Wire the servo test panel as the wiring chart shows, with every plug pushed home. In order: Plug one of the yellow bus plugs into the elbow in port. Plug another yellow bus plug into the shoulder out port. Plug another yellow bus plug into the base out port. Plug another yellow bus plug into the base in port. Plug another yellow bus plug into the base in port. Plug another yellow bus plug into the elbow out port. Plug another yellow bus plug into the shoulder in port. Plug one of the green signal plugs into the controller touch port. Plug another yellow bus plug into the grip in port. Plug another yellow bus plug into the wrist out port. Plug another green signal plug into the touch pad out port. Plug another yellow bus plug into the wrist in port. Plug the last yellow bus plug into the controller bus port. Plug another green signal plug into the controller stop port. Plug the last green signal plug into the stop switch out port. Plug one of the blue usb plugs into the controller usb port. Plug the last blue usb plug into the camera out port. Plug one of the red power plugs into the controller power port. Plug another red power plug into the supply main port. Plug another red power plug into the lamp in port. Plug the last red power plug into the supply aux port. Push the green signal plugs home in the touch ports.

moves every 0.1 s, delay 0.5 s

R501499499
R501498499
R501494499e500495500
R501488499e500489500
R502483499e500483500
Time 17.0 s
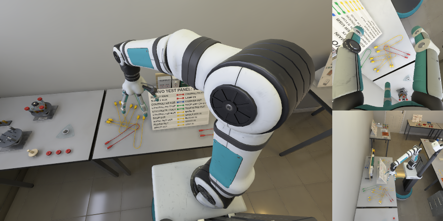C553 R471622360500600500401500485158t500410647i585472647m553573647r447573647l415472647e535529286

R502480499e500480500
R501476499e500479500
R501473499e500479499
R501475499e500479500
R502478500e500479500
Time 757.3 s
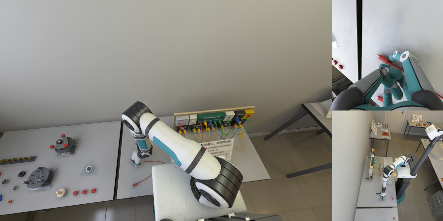C553 R443762328450587500570540441026t500533587i516495647m492492625r490514647l519504602e478606326

hold
Ri501500500
hold
hold
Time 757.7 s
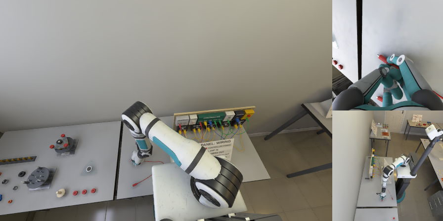C553 R443762328450587500570540441022t500532587i510497646m492492625r493510647l518503602e478606326

R501499500
R501500500
hold
hold
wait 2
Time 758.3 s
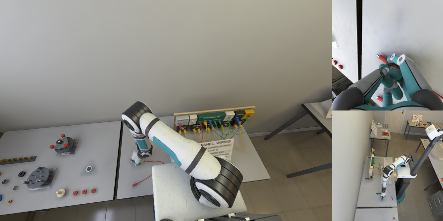C553 R443762328450587500570540441022t500533587i511497647m492492625r493510647l519504602e478606326

hold
Ri481506487r511485488
Ri480506486
Ri481506486r511485487
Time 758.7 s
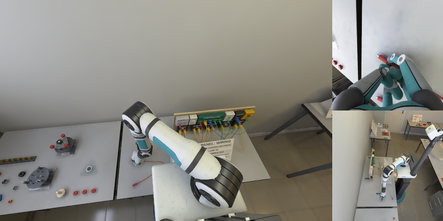C553 R443762329450587500570540441022t500532587i511496647m492492625r493510647l519503602e479606326

Ri482508485r514486485
Ri483510485
hold
hold
hold
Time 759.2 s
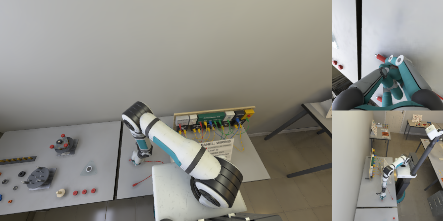C553 R443762329450587500570540441019t500533587i504496643m492492625r494504643l519504602e479606326

hold
R501489500500501500500
R501478500500502499500
R501466500500505498500
R501458500500507496500
R502452502500509496500
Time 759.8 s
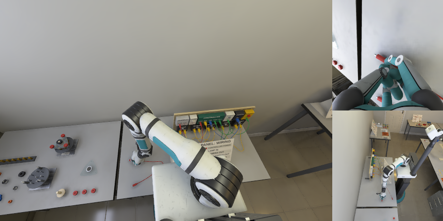C553 R443762329450587500570540441018t500532587i504495643m492492625r494503643l519503602e479606326

R502449503500509496500
R503448504500509496500
R503449504501509497500
R503449504502508498500
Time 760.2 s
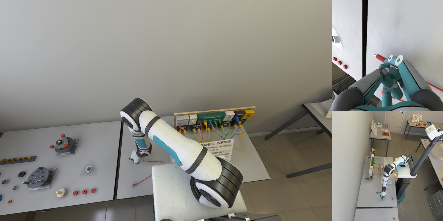C553 R443754329451587502568539439019t500533587i504495643m492492625r494503643l519503602e479597324

R503448504502508499500
R504448505501508500500
R505449507502507500500
R507450509502507501500
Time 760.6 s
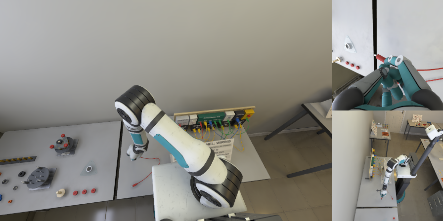C553 R444733331457590508562535430018t500532587i504495643m492492625r494503643l519503602e483575317

R508450510502508502500
R511451514503509502500
R514452517503509503500
R517454520503510503500
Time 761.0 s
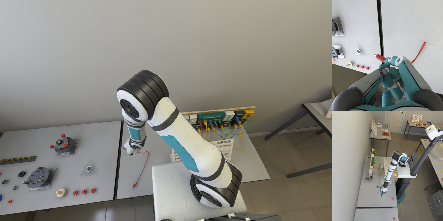C553 R445710333460590515553536423019t500533587i504495643m492492625r494503643l519504602e494555308

R522458524502512503500
R529464527501513502500
R533472528501512501500
R526483520500509500500
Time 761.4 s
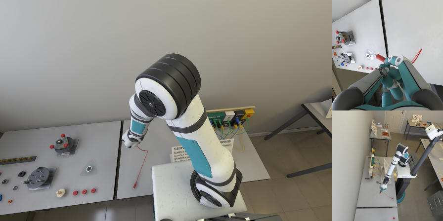C553 R448688338460589523542540419018t500532587i504495643m492492625r494503643l518503602e509541299

R517494511500505499500
R513498507500503499500
R512499506500503499500
R512499505500504499500
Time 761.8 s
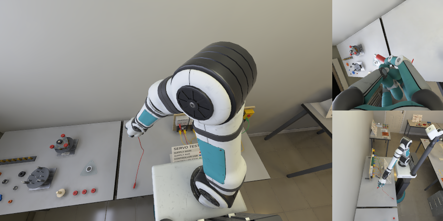C553 R457671349461586533526544414019t500533587i504495643m492492625r494503643l519504602e525532291

R512499504500504499500
R512499504500503499500
R512499505500503499500
R511499505500503499500
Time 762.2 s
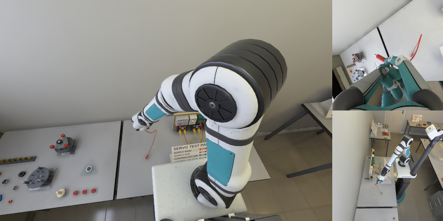C553 R465667354465586536518544412019t500532587i504495643m492492625r494503643l518503602e530530289

R512499504500503499500
R524505506498507498500
R540514508495511496500
R549521509494512495500
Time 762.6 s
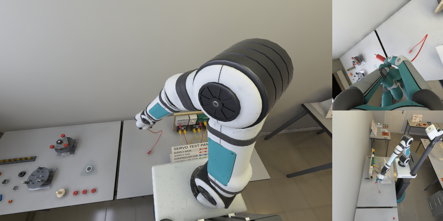C553 R469667356467587537514543411018t500532587i504495643m492492625r494503643l519503602e531530289

R550524509493512495500
R549526509493513496500
R548528508494513497500
R541523506496510498500
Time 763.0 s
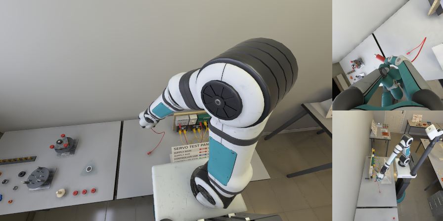C553 R476668359471588537509541409019t500533588i504495643m492492625r494503643l519503602e532530289

R531516504497507499500
R524511503498506499500
R522510503498505500500
R526513504499506500500
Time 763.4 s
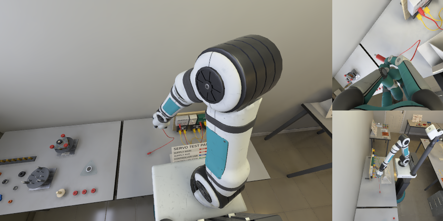C553 R497679362484593532494532405018t500532587i504495643m492492625r494503643l519503602e532532298

R535519504499508500500
R542524504500510500500
R544525504502511501500
R544524504504510502500
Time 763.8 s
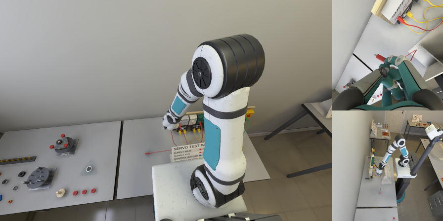C553 R511689364489595529483527405019t500533587i504495643m492492625r494503643l519503602e533536307

R543524503505510502500
R543525504506510502500
R542526505507509502500
R539525506508508501500
